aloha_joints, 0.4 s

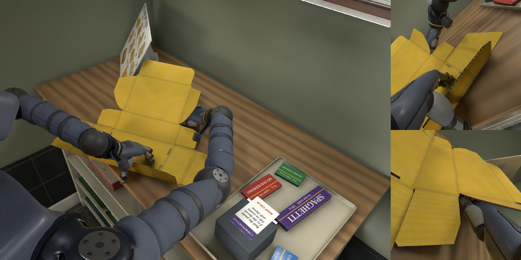R joints 72 15 -68 39 106 -50 -75, 744 -75 869, 32 13 -94, 24 95 21, 29, tips 56 104 74, 27 144 97, 4 153 102, -18 144 97, -40 123 85. L joints 78 25 -93 122 38 -83 82, 453 -10 894, 4 -1 -100, -95 31 -4, 96, tips 15 12 123, 21 -105 124, 4 -106 125, -12 -107 122, -28 -105 102. Torso joints 656. Base. Camera -72 -450 1653, 69 31 -66, 44 -90 3
[1.365, 0.441, -1.616, 2.126, 0.664, -1.442, 1.429, 1.00, 0.015, 0.012, 0.123, 0.021, -0.105, 0.124, 0.004, -0.106, 0.125, -0.012, -0.107, 0.122, -0.028, -0.105, 0.102, 1.250, 0.270, -1.190, 0.679, 1.848, -0.868, -1.312, 0.30, 0.056, 0.104, 0.074, 0.027, 0.144, 0.097, 0.004, 0.153, 0.102, -0.018, 0.144, 0.097, -0.040, 0.123, 0.085, 0.656, 0.000, 0.000, 0.000]

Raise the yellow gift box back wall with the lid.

[1.356, 0.437, -1.619, 2.086, 0.715, -1.418, 1.399, 1.00, 0.015, 0.013, 0.123, 0.021, -0.106, 0.124, 0.005, -0.107, 0.126, -0.012, -0.107, 0.122, -0.028, -0.104, 0.103, 1.262, 0.281, -1.177, 0.692, 1.863, -0.913, -1.293, 0.30, 0.055, 0.104, 0.074, 0.027, 0.143, 0.096, 0.004, 0.153, 0.102, -0.018, 0.144, 0.098, -0.040, 0.122, 0.085, 0.655, 0.000, 0.000, 0.000]
